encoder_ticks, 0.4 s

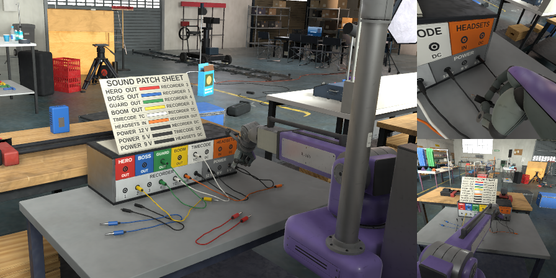R joints 6 85 120 -14 -50 63, 771 -88 109, 25 31 -92, 57 -81 -11, 0, tips 18 37 105, 20 55 103, 7 32 70, -8 29 64, -17 31 57. Torso joints 654. Base. Camera -682 967 751, 81 -51 -28, -53 -85 4
2121,3013,120,1894,1478,2761,0,18,37,105,20,55,103,7,32,70,-8,29,64,-17,31,57,654,0,0,2048

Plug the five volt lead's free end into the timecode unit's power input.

2070,3038,167,1782,1360,3015,0,20,53,94,22,41,93,7,32,70,-8,29,63,-17,31,58,654,0,0,2048
